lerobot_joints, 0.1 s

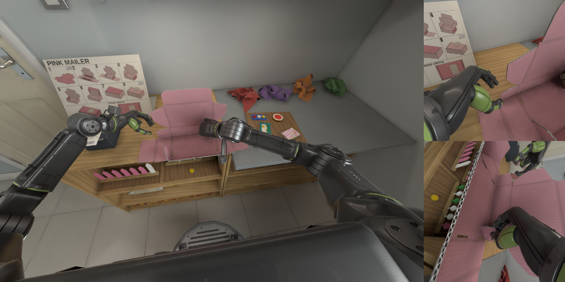R joints 49 34 -66 110 25 -59 -8, 530 -66 41, 58 -23 -78, 38 93 1, 0, tips 13 44 121, 20 57 124, 4 54 122, -10 43 56, -22 42 51. L joints 39 49 -36 97 68 -52 35, 558 202 88, 3 -56 -83, -100 5 -7, 36, tips 15 -22 124, 24 -72 125, 7 -72 125, -10 -40 66, -22 -39 59. Torso joints 360. Base. Head -8 52. Camera 95 -9 542, 61 -9 -79, -14 -99 0
{"right_j1.pos": 49.3, "right_j2.pos": 33.9, "right_j3.pos": -65.8, "right_j4.pos": 109.5, "right_j5.pos": 24.5, "right_j6.pos": -58.8, "right_j7.pos": -8.3, "right_grip.pos": 0, "right_thumb_x.pos": 13.1, "right_thumb_y.pos": 44.0, "right_thumb_z.pos": 120.6, "right_index_x.pos": 19.9, "right_index_y.pos": 56.7, "right_index_z.pos": 123.9, "right_middle_x.pos": 3.8, "right_middle_y.pos": 54.1, "right_middle_z.pos": 122.3, "right_ring_x.pos": -10.0, "right_ring_y.pos": 43.3, "right_ring_z.pos": 55.6, "right_little_x.pos": -21.6, "right_little_y.pos": 41.6, "right_little_z.pos": 51.1, "left_j1.pos": 38.8, "left_j2.pos": 48.7, "left_j3.pos": -35.6, "left_j4.pos": 96.7, "left_j5.pos": 68.0, "left_j6.pos": -52.4, "left_j7.pos": 34.6, "left_grip.pos": 37, "left_thumb_x.pos": 14.9, "left_thumb_y.pos": -21.5, "left_thumb_z.pos": 124.1, "left_index_x.pos": 23.5, "left_index_y.pos": -72.3, "left_index_z.pos": 125.2, "left_middle_x.pos": 6.7, "left_middle_y.pos": -72.2, "left_middle_z.pos": 125.2, "left_ring_x.pos": -9.8, "left_ring_y.pos": -40.2, "left_ring_z.pos": 65.9, "left_little_x.pos": -21.6, "left_little_y.pos": -38.9, "left_little_z.pos": 59.1, "t1.pos": 359.8, "forward.pos": 0.0, "left.pos": 0.0, "turn_left.pos": 0.0, "pan.pos": -8.1, "tilt.pos": 51.9}

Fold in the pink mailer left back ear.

{"right_j1.pos": 48.9, "right_j2.pos": 33.8, "right_j3.pos": -66.2, "right_j4.pos": 108.6, "right_j5.pos": 24.7, "right_j6.pos": -58.5, "right_j7.pos": -8.4, "right_grip.pos": 0, "right_thumb_x.pos": 21.3, "right_thumb_y.pos": 75.0, "right_thumb_z.pos": 102.4, "right_index_x.pos": 20.2, "right_index_y.pos": 38.6, "right_index_z.pos": 115.8, "right_middle_x.pos": 5.2, "right_middle_y.pos": 38.9, "right_middle_z.pos": 113.4, "right_ring_x.pos": -10.1, "right_ring_y.pos": 43.6, "right_ring_z.pos": 55.3, "right_little_x.pos": -21.2, "right_little_y.pos": 41.2, "right_little_z.pos": 51.5, "left_j1.pos": 38.8, "left_j2.pos": 45.6, "left_j3.pos": -36.7, "left_j4.pos": 94.0, "left_j5.pos": 64.6, "left_j6.pos": -51.9, "left_j7.pos": 38.0, "left_grip.pos": 37, "left_thumb_x.pos": 15.1, "left_thumb_y.pos": -22.1, "left_thumb_z.pos": 124.2, "left_index_x.pos": 23.5, "left_index_y.pos": -72.0, "left_index_z.pos": 125.2, "left_middle_x.pos": 6.6, "left_middle_y.pos": -71.6, "left_middle_z.pos": 125.2, "left_ring_x.pos": -9.8, "left_ring_y.pos": -40.1, "left_ring_z.pos": 65.9, "left_little_x.pos": -21.0, "left_little_y.pos": -38.8, "left_little_z.pos": 58.2, "t1.pos": 359.5, "forward.pos": 0.1, "left.pos": 0.2, "turn_left.pos": 0.0, "pan.pos": -8.1, "tilt.pos": 51.9}
